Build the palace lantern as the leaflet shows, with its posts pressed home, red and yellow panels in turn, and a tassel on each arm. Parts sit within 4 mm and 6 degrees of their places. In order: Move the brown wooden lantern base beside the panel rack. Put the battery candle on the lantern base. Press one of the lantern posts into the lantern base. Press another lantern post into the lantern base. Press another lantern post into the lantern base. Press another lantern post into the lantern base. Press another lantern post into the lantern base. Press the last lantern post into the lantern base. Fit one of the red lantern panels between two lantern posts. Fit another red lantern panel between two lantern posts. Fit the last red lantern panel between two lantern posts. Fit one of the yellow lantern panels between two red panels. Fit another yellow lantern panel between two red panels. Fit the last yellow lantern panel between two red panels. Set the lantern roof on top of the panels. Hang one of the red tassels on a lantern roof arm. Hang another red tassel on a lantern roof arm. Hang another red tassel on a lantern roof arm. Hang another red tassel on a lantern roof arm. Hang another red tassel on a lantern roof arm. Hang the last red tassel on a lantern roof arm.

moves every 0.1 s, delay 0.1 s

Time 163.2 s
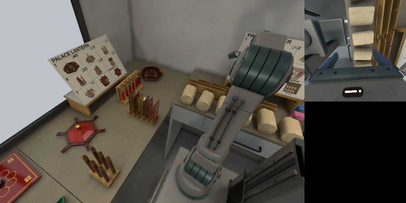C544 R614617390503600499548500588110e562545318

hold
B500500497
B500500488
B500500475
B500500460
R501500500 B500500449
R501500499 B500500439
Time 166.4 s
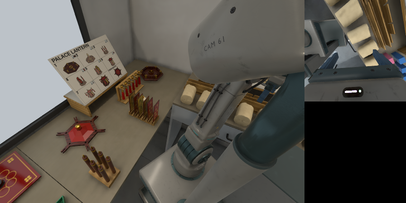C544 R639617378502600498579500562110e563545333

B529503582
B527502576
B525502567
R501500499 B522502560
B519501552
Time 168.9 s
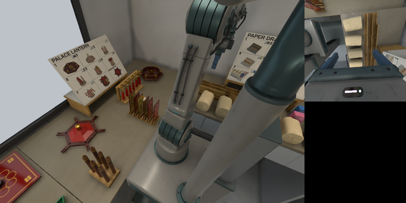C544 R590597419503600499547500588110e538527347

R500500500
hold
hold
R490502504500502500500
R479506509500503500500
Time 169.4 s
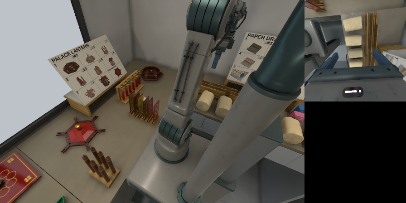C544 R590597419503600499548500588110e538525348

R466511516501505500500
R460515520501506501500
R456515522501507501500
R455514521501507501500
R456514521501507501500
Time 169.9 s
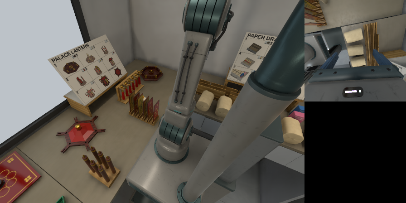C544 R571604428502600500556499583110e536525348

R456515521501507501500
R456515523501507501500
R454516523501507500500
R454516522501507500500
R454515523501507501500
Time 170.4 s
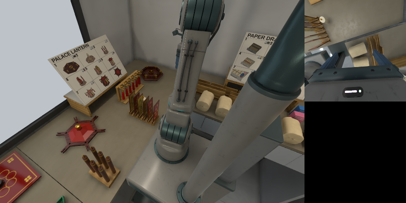C544 R549611440502600501566498575110e534526354

R455514522501507501500
R457513521501507501500
R465511516501505501500e499505516
R476508512501504501500
R489504506
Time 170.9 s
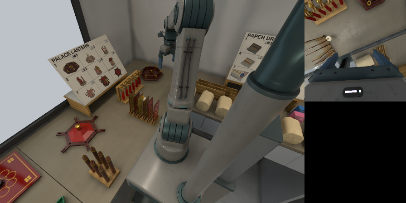C544 R528618450501600502574498567110e532529364

hold
R500500500
hold
hold
hold
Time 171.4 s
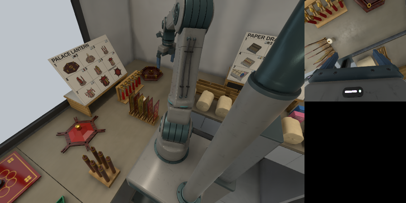C544 R527619451500600502575498566110e532529366

R498505508501503500500
R495510519502506501500
R491517531503510501500
R488521538503512502500
R486523541503514502500
R486524541503514502500
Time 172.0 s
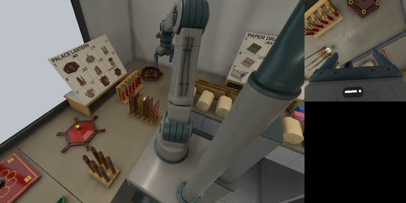C544 R524625461499600506583497556110e532533375

R486523541504514502500
R486522541504514502500
R487521541504514502500
R487521541504514502500
R488521542504514502500
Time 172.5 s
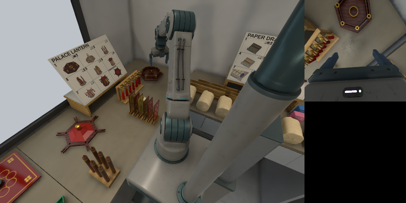C544 R517636482498599511594498534110e528545393

R488520541504513502500
R490517533504510501500
R493512523503507501500
R496505512502504501500
hold
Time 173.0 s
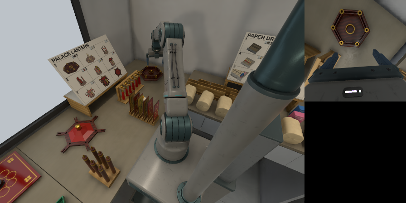C544 R511646500499599517599499515110e523558406

hold
hold
hold
R498506505501500500494
R496513511501500500483
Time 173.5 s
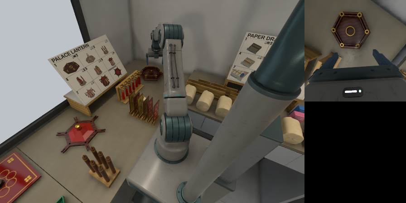C544 R511646501498598518599500513110e523559407

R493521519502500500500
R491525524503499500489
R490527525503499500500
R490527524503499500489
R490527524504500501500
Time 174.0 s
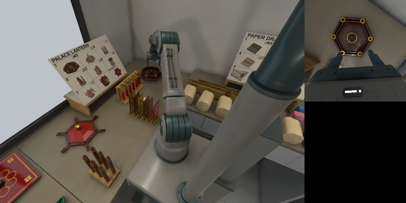C544 R508656510498598521599499514082e521570414

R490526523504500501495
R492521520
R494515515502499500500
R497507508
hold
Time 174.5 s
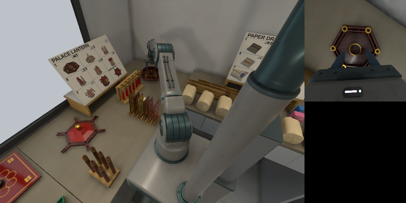C544 R504668521497597525599499515066e518585422

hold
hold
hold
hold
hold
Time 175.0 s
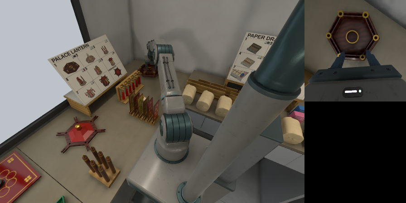C544 R503669522497597526599499515066e518586422

hold
hold
R497501509503500501500
R494502518506500501503
R491505527510500501500
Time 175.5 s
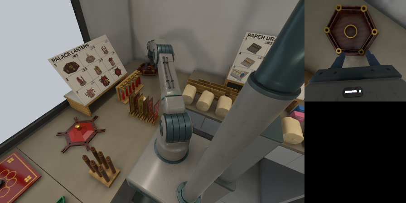C544 R503668523497596527599499515066e518587422

R490507530512500502497
R491509529513500502500
R493509525513500502500
R495510518510500501500
R496511513506500501500
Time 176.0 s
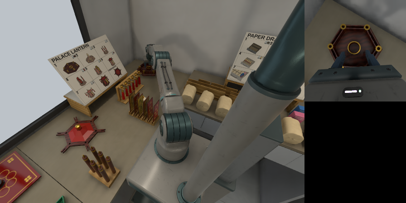C544 R499672537494589545599499515064e515597425

R497514510
R498515508
R499513504
R500509502
R500504501
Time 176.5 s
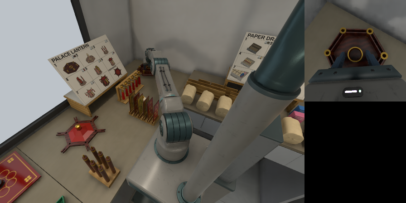C544 R498679542494587550599499515064e514607427

hold
hold
R500501500500500500496
R500500500500500500460
R500499500500500500460
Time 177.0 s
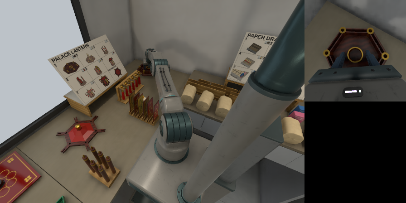C544 R498679542494586550599499515061e514608427

R500499500500500500490
R500499500500500500490
R500499500500500500490
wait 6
R500498500
hold
hold
R500495499
R501491497
R501485495
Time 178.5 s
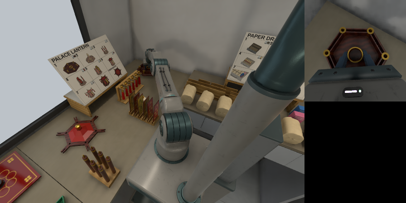C544 R498680542494587550599499515047e515607427

R501478493
R500474494
R501476493
R501478493501501499490
R502481495501501499490
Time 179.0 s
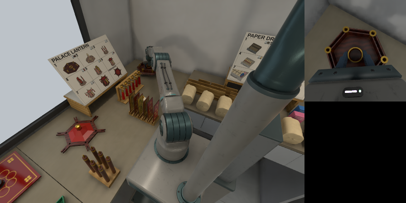C544 R498673539493587549599500515046e515597425

R500487497501500500490
hold
hold
hold
hold
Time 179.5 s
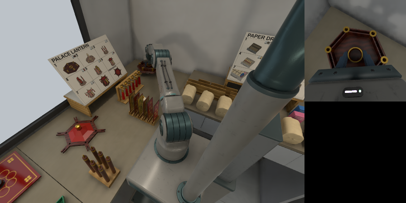C544 R498670539494587549599499515046e515593424

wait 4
R500494498
hold
hold
hold
R502486496
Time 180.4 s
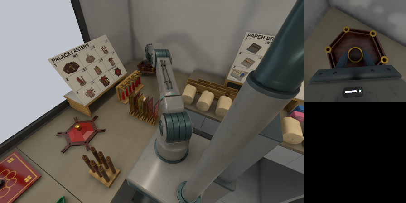C544 R498669538494587550599499515046e515593424

R503477493
R505466488
R505463484
R505461481
R504461478
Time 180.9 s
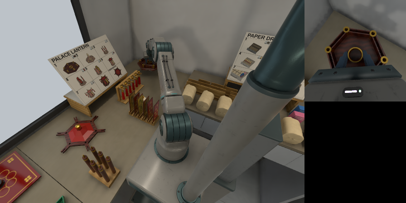C544 R500658534493587550599499515046e517582420

R505464476e507463481
R505465476
R505465473501499500500
R504463470
R503464466501498500500
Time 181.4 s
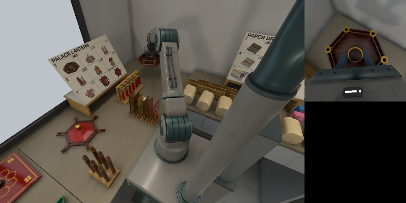C544 R502642522493586550599499516046e519564410

R502467464501498500500
R500472462500497500500
R497477460500497500500
R491483461500496500500
R487489460501494500500
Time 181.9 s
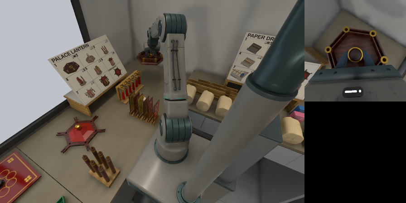C544 R501630504491586550598499520046e522547394

R483493459500492500500
R482493457500492500500
R481493456500492500500
R479494454501491500500
R478493453501492500500e503483472
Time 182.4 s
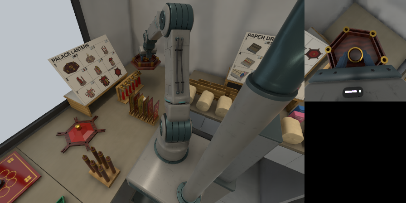C544 R492628483484586548594499533046e523536380

R477492452500492500500
R476493452500492500500
R477495452500491500500
R477496453500491500500
R478497454500492501500
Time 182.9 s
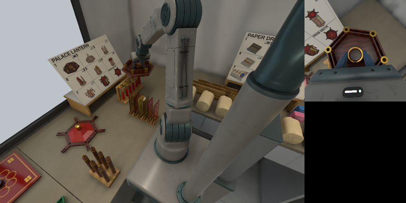C544 R480627460478587545588498547046e523529365

R477497454501492501500
R476497454500491500500
R476497454500490500500
R477498454500490500500
R478499455501490500500
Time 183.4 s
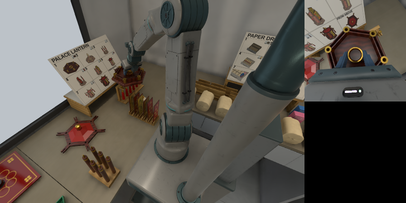C544 R467627438470586541580499560046e522525351

R477499456501490500500
R476500456500490500500
R475500456500491500500
R476502455500491500500
R478504455500490501500
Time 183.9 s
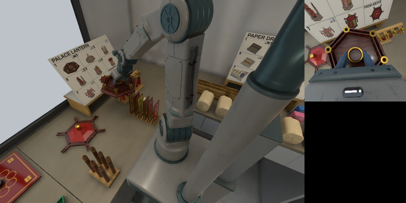C544 R454629416465587536569498573046e521524340

R479505455500490501500
R479504456500490500500
R478504456500490500500
R478505458500491500500
R482504467501493501500
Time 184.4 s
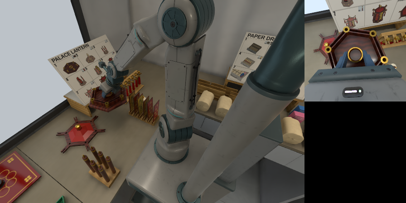C544 R443633394459587528555499584046e521524335

R488502477501495501500
R494500488500497500500
hold
hold
hold
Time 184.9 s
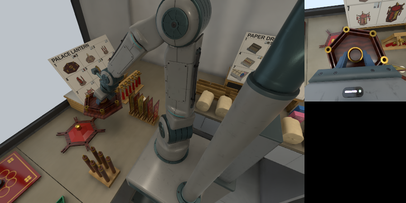C544 R438635386457587526549498587046e520524335

R500497499500500501500
hold
hold
hold
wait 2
R499498500
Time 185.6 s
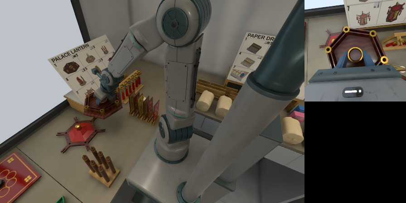C544 R438635386457587525549499587046e520524335

hold
hold
hold
hold
B497500500
B485500500
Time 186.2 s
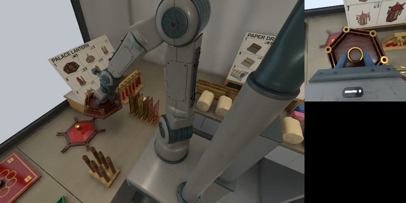C544 R438636386457587525549499587046e520524336

B469500500
B454500500
B446500500
B447500499
B456500499
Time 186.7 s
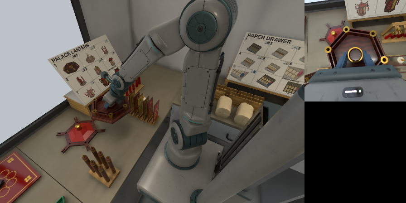C544 R452636378457587525549499587046e534524328

B471500500
hold
hold
hold
hold
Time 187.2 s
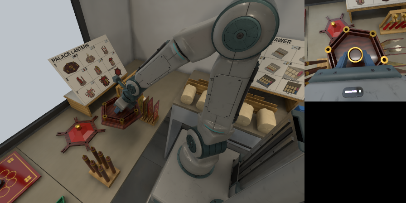C544 R464636371457587525549499587046e545524322

hold
hold
hold
hold
R502505500
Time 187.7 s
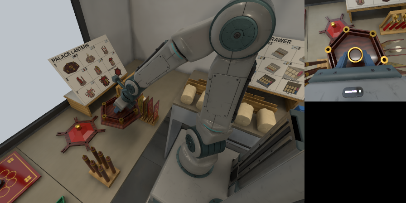C544 R463636372457587525549499587046e545524322

R502514500
R501517499
R499512498
R499507497
R500506498
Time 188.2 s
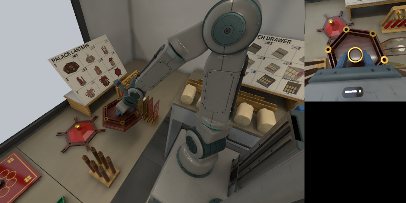C544 R464642372457587525549499587046e543524328

R500506499
R500507498
R500507498
R501507498e484502493
R502506498e484502490
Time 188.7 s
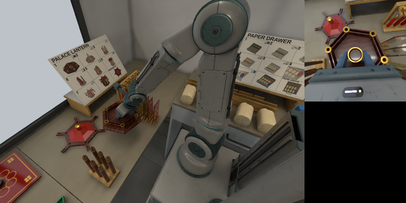C544 R463646372457587525549499587046e538525329

R502505497
R502506498
R501508500e484506494
R501520500
R500530498
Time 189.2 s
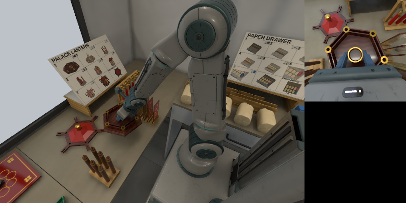C544 R464651372457587525549499587046e529526326

R501533498
R502529499
R503525499
R503521500
R502517500
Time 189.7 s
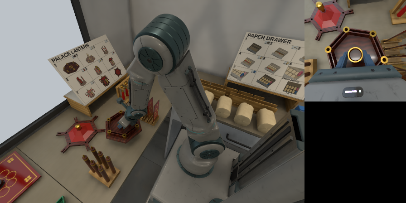C544 R463668371457586526549499587046e506535323

R502513499
R502510499
R502508499
R502505500
R502503500
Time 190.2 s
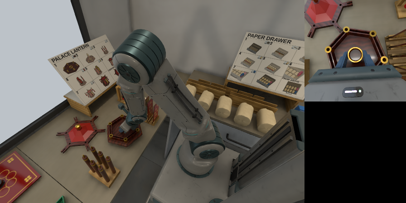C544 R464677371457587526549499587046e496542324

R502500500
hold
R501497499
R501497499
hold
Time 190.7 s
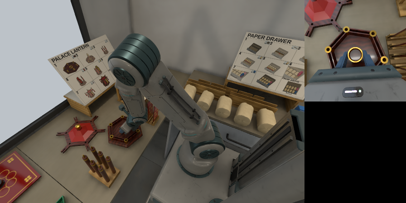C544 R464678371457586526549499587046e493544324

hold
R500500500500500500518
hold
hold
hold
hold
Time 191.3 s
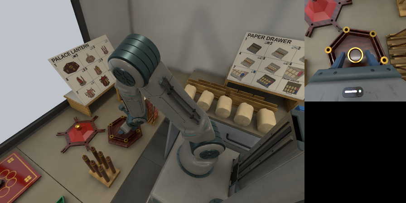C544 R464678371457586526549499587064e493544324

hold
R501498500
R501493499499500499500
R502487499499500498500
R502480499499500497500
R502476499498500496500
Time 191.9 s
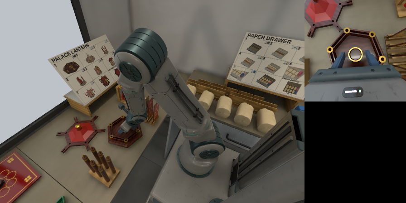C544 R464675371458587525549499587064e497541324

R503473498495501494500
R503475499494502493500
R503481501496503494500
R501487502498502495500
R500491500498502496500
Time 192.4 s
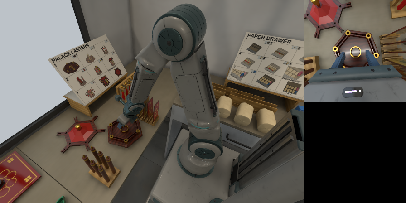C544 R466664370467592520552500586064e518530332

R500491501497502497500e526499529
R501491501497501497500
R500491501497501496500
R500488501496502495500
R499481502494504492500
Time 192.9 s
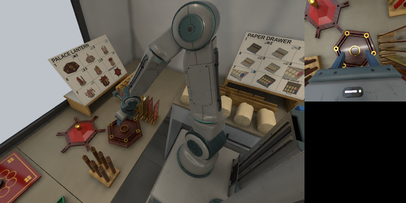C544 R466659371474595517554500584064e529529343

R500475503492505490500
R500477502493504491500
R500484501495502494500
hold
R500498501
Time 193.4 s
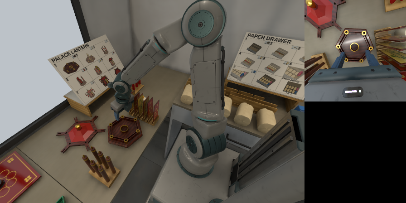C544 R467649371488599508559501580064e535529347

R500500500
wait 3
R500500501
R501500501
hold
hold
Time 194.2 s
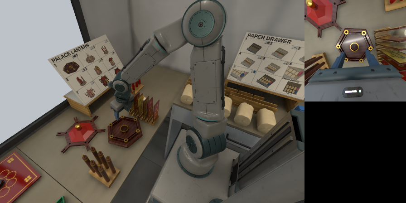C544 R467649372488599508559501581064e536529347

hold
R501495502499504499500
R502490505498508498500
R504485508497513497500
R505482510497516497500
R505481511497518497500
